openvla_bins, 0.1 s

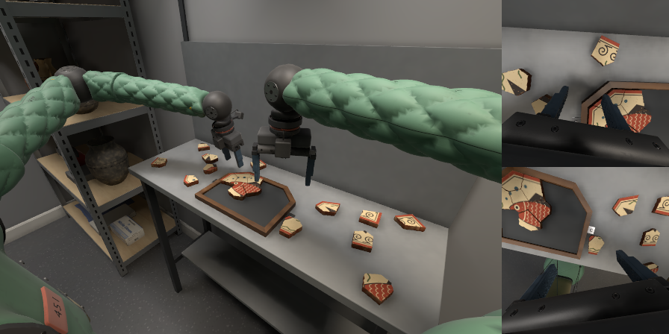R 75 26 570, 2 86 51, 98 7 -17, 110. L -61 -25 844, 19 76 63, 66 37 -65, 61. Base. Camera 1286, -2 -86 -51

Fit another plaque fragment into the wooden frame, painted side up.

129 131 129 128 124 126 254 128 128 128 128 128 128 143 128 128 128
